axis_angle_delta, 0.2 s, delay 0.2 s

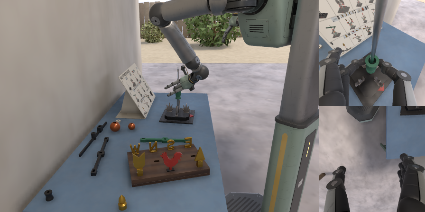R 460 -372 434, 0 0 -100, 76 65 0, 126, tips 0 -75 145, 23 74 147, 0 74 147, -23 74 147. L 528 76 184, 81 -11 -58, -13 -99 0, 24, tips 0 21 144, 23 -78 146, 0 -20 146, -23 -77 145. Base. Camera -440 1050 609, 71 -60 -36, -65 -76 -2

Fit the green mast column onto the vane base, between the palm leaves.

right position: 0.0 0.0 0.0
left position: 0.0 0.1 -1.1; rotation: 0.66 0.75 0.04 0.1; gripper: 0.9; thumb: 0.0 -2.1 -0.9; index: 0.0 0.0 0.0; middle: 0.0 3.4 -1.8; ring: 0.0 0.0 -0.1
base: 0.0 0.0 0.0
